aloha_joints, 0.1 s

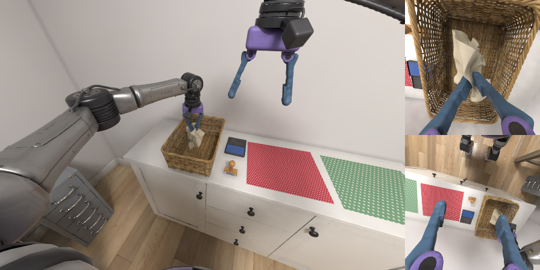R joints 116 7 -80 76 -68 108 -106, 445 3 1235, 0 0 -100, 0 100 0, 100. L joints 88 29 -87 63 -92 91 -121, 623 237 974, 0 0 -100, -42 91 0, 3. Torso joints 255. Camera 122 27 1357, 75 25 -62, 31 -95 0
[1.531, 0.503, -1.524, 1.102, -1.611, 1.583, -2.108, 0.03, 2.017, 0.129, -1.395, 1.324, -1.179, 1.886, -1.843, 1.00, 0.255]

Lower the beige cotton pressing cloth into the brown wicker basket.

[1.456, 0.481, -1.544, 1.054, -1.646, 1.495, -2.133, 0.00, 2.017, 0.128, -1.395, 1.324, -1.179, 1.886, -1.843, 1.00, 0.255]
